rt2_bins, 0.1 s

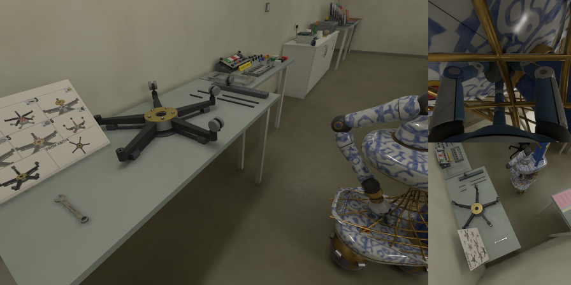R 0 33 301, -53 -15 -84, -83 -13 55, 36, tips 0 -29 146, 27 16 146, -16 8 145. Base. Camera 303 1103 1296, 50 -66 -56, -81 -58 -3

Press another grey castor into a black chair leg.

0 131 127 128 122 119 131 221 128 128 128 128 128 128 128 128 128 128 128 128
